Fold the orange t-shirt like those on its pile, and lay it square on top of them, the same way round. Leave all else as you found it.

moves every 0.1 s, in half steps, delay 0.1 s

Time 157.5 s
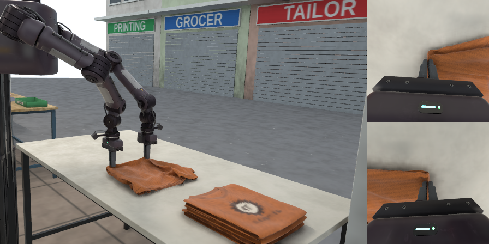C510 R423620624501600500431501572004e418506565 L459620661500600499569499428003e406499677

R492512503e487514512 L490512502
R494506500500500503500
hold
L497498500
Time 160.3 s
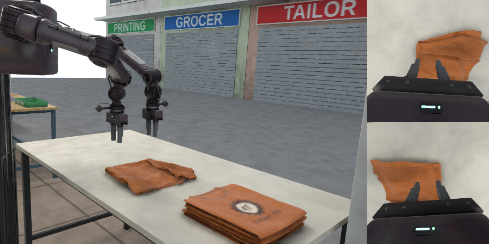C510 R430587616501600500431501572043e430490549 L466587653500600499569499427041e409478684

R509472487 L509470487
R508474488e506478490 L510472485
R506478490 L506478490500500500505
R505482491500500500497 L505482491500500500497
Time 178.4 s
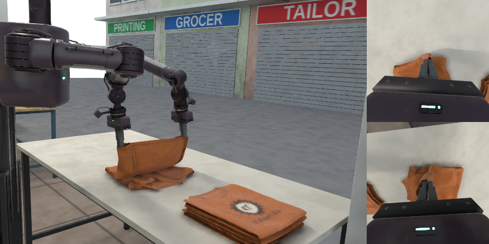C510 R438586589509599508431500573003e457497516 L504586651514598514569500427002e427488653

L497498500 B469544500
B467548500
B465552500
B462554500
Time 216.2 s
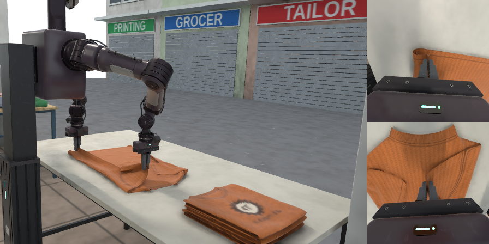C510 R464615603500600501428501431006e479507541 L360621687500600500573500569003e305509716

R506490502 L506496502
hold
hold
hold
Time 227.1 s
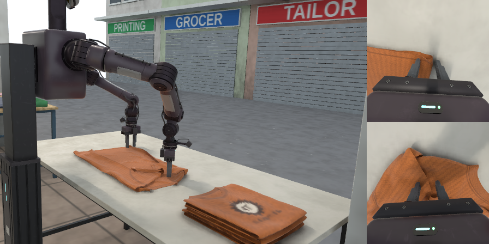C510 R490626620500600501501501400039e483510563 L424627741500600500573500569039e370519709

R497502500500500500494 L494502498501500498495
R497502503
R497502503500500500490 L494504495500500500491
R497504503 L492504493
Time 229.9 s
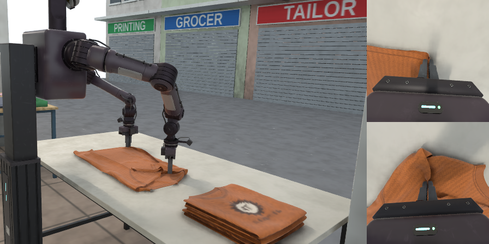C510 R491625625499600501501501400003e483510567 L421627738500600500573500569004e363518713

R514462512 L494478495
R514460512 L492476493
R515458513 L492476493
R515456513497500500500 L492476493
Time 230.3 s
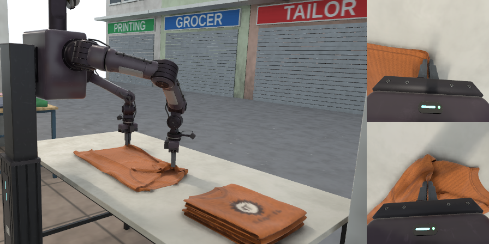C510 R495617629499600501501501400003e483507567 L420623738500600500573500569004e360516715

R515452513 L490476494
R512450513 L488476492
R509448511 L486474488
R508448509 L482472484
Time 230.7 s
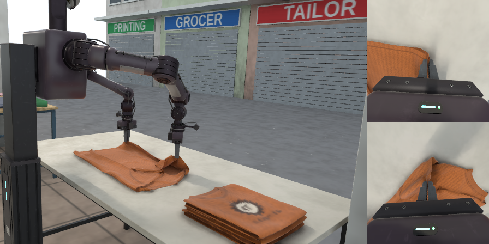C510 R498607632499600500501500400003e484502568 L419618737500600500573500569004e356513717

R508452507 L479474482
R506456502 L477478480
R498460499e500478500 L475482481
R490464494 L477486480
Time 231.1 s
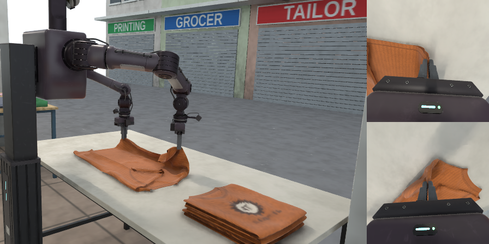C510 R500596633499600500501500400003e484498567 L415612733500600500573500569004e349510720

R485470487 L477488480498500499500
R480476483 L477490480
R476478482 L479492482
R476482479 L483494483
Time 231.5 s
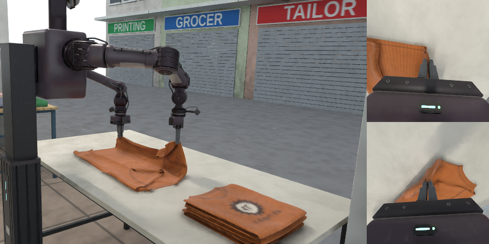C510 R498590631499600500501500400003e485495564 L410610729501600500573500569004e343509721

R477488480 L483496486
R479490482 L485496487
R486494488
hold
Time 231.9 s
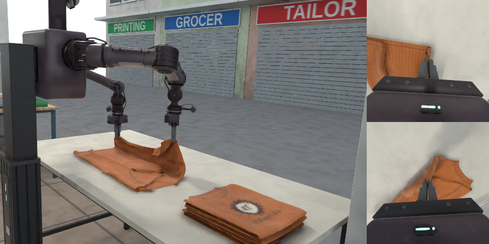C510 R493587627499600500501500400003e484494559 L407609726501600500573500569004e339509722

L498500499
hold
hold
hold
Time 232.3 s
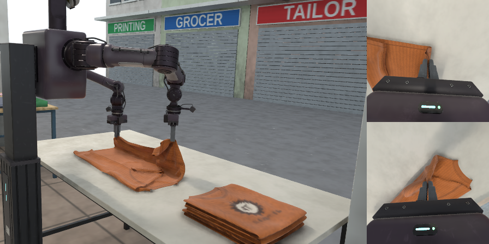C510 R492587627499600500501500400003e484494558 L406609726501600500573500569004e339509722

hold
hold
hold
R498498499
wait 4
R488498489500500503500 L494498495
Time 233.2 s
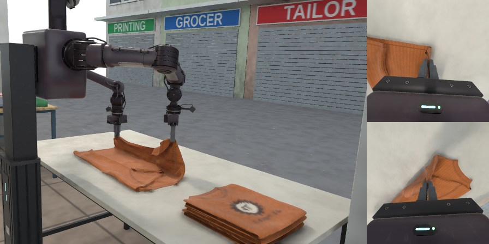C510 R492587627499600500501500400003e484494558 L406609726501600500573500569004e339509722

R479498482500500506500e501490490 L491498492
R473500476501502508500e499484489 L488498489
R473502474501502511500e498494485 L486498488
R468504470499500513500e497504482 L486500488
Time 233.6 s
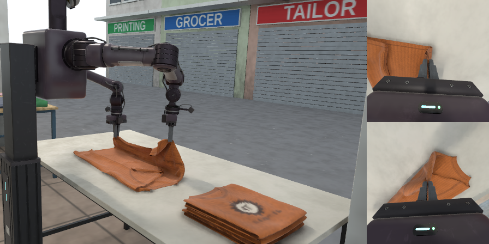C510 R489587624495600500501500400003e484492555 L405609725501600500573500569004e338508722

R465506467499500513500e498504477 L486502488
R464508468501500514500 L485502487
R462510467500500516500 L482504487
R462510467498500514500 L482504487
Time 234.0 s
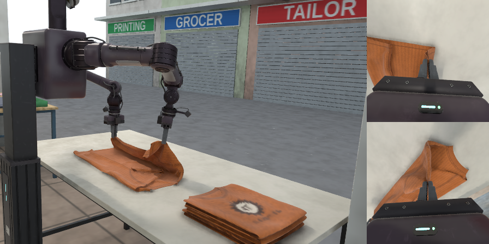C510 R482588618485599500501500400003e483492549 L402609722501600500573500569004e335508722

R461514466499500513500 L483506486
R458524463499500513500 L482510484
R458530460499500513500 L480514483
R461538463501500511500 L482516484
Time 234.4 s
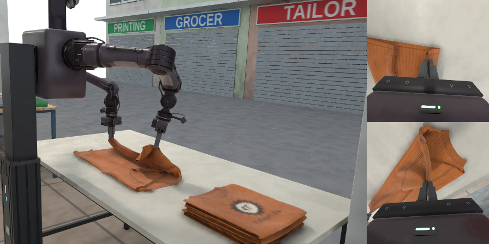C510 R473592610475597500501500400003e481495544 L399611719501600500573500569004e332509722

R465542467501500511500 L485518487
R468544472499500510500 L486520488
R474544478499500507500 L485522490
R479544482 L488520492
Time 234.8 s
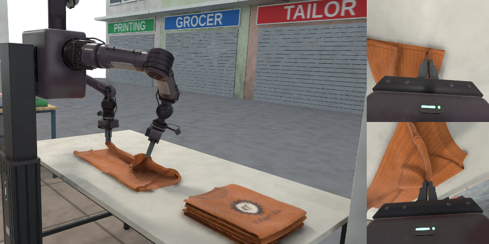C510 R465602603467594500501500400003e480499540 L395615716500600500573500569004e330511721

R482542481500500497500 L490518494
R485542484501500496500 L490518494
R486540488501500496500 L492518493e506506500
R489538491501500496500 L494518495e510504501
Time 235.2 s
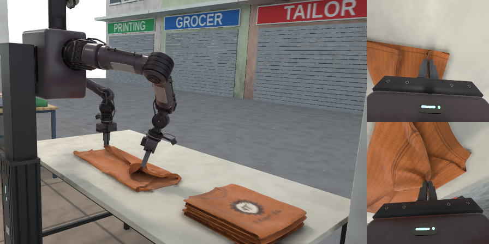C510 R461611600467594500501500400003e479502540 L393620715501600500573500569004e329513721

R491536492 L497518497
R493532496500500497500 L496516499
R494526498500500497500 L496512499
R497514497 L497506500
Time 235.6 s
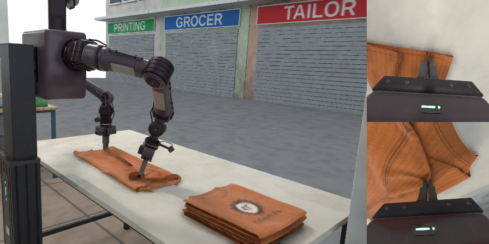C510 R460620598469595500501500400003e480506542 L392624714500600500573500569004e330514721

hold
L498500499
hold
hold
hold
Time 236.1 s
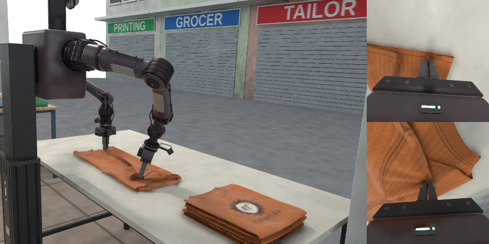C510 R459622598469595500501500400003e480507542 L392625715501600500573500569004e330514720

hold
L498500499
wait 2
R498502499500500497508 L497502497501500498507
R497504495500500494519 L495502496500500500518
R494506489501500493500 L490502494
R493506483501500490525 L486500488500500500519
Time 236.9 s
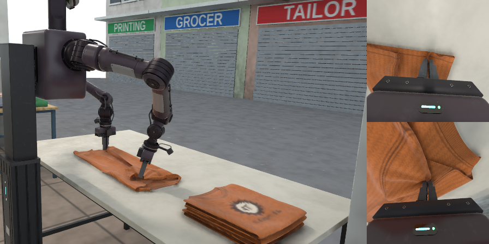C510 R459622598471596500501500400003e479507542 L392625714501600500573500569008e330514720

R491504477499500489500 L483500483
R488502474501500490500 L482498481
R484500473502500489500 L482498481
R483500474501500487500 L480498480
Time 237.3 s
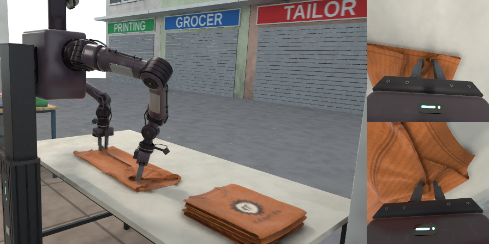C510 R458623593478598500501500400028e478506538 L389626711501600500573500569027e328514720

R483498477501500487500 L479498482
R480494477499500486500 L480496483
R482490479499500486500 L483492483
R483486483501500487505 L485486484500500500506
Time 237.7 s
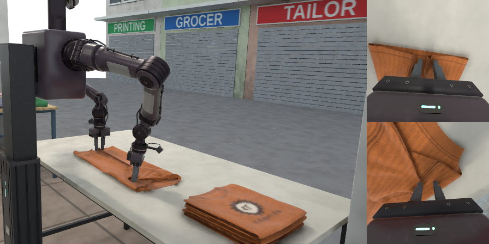C510 R454623588488599500501500400028e476506533 L385625707501600500573500569027e324514720

R485478487501500487500 L488478489
R487470494501502487500 L492472493
R495470506501508493500 L498472499500502500500
R500472516500512497500 L504474501500506500500
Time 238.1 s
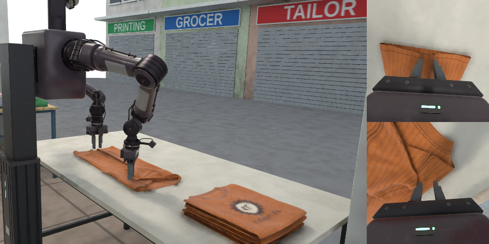C510 R451618586498600500500500400033e474504529 L382621705501600500573500569031e321512720

R503472521500516500500e511490518 L506474502500508500500
R502468525500520500500e513490522 L506470502500508500500
R502462528500524500500 L506466502500510500500
R501460530500526500500 L506462502500510500500
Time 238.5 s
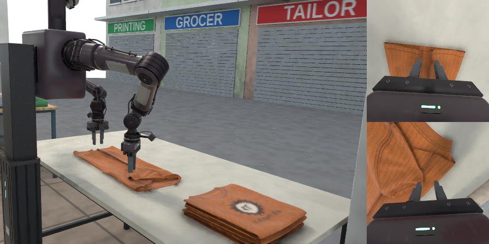C510 R451612590499600500488500401033e476503531 L384615706501600500576500565033e320510721

R502458531500528500500 L509460502500512500500
R504456532500528500500 L510458504500512500500
R504454532500528500500 L510458504500512500500
R504454532499530502505 L510456504500512500504e509478505
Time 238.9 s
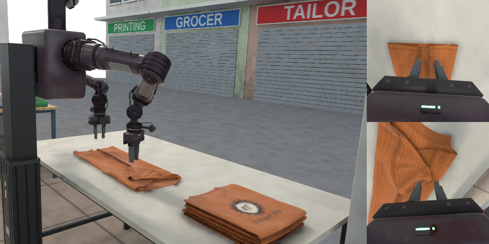C510 R452603597499600501468501405033e478501535 L386606706501600500581499558033e320507721

R501454533499530502500 L509456502500512500500
R501454530500528500500 L509458502500512500500
R499456528498526499500 L507460504500512500500
R499458528498526499500e514478536 L507462504500512500500
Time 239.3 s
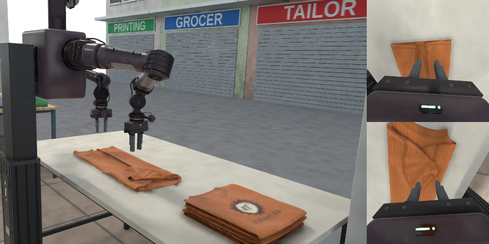C510 R453592605499600501447500415038e480499541 L388597707501600500587499550037e321502722

R502462528500524500500e511468533 L506466502500510500500e506492502
R503466524500522500500e508466528 L507468501500508500500e515474505
R501470520500520500503e506468527 L506472500500508500500e517470504
R501474517500516500500e503472524 L506476500500508500503e514476502
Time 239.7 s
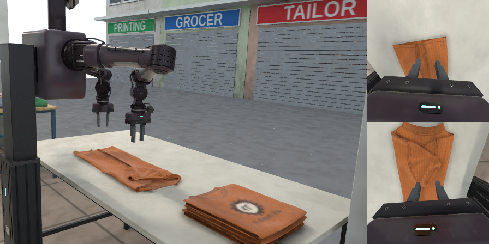C510 R454584611500600500433500426038e482493548 L390589708501600499590499543037e321498722

R501486508e502482515 L501486498
R499494502
R498498499500500500497
R498500499 L497500497502500501503
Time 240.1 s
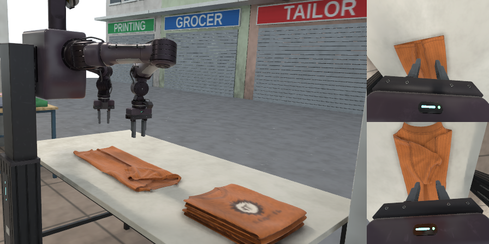C510 R454580613500600500427500431041e483489551 L391586708501600499592499540037e323495723

L498500499502500501496
hold
R498498499500500500505
hold
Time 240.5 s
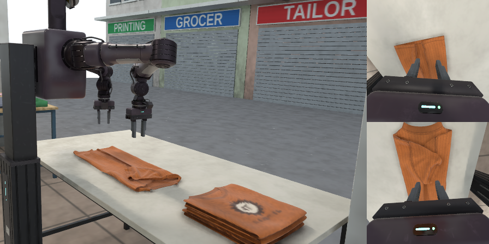C510 R454581613500600500427500431036e483489551 L391586708500600500592500540039e323495723

hold
hold
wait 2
B499502498
B495508492
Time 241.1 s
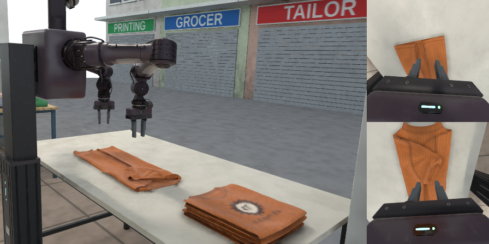C510 R454580613499600500427500431036e483489551 L391586708500600500592500540036e323495723

L497498497 B491517483
B486525474
R490496502501500498500 L492498501500500497500 B482533466
B478541459
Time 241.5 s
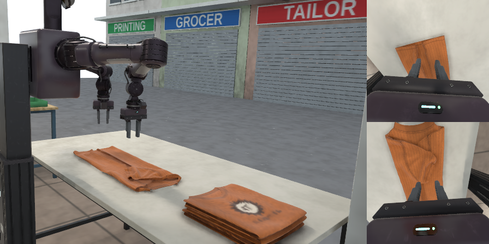C510 R447581610499600500423500436036e473489547 L389586709500600500594500534036e322495727

B475548452
B473552447
B471556443
L499500502 B470558441
